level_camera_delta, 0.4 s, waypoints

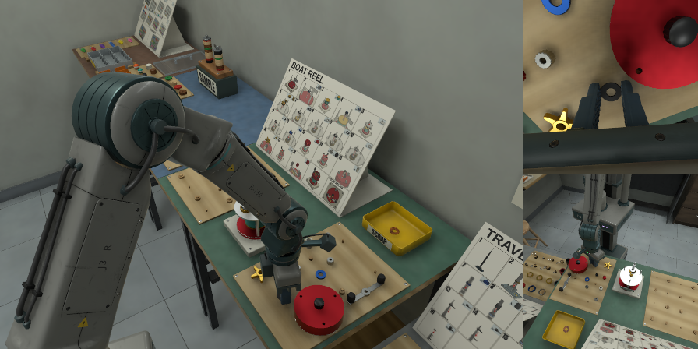R 9 718 525, -1 100 0, 15 0 -99, 22. Camera 731, -3 61 79, 100 5 0

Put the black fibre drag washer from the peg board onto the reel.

R500492500499500499491
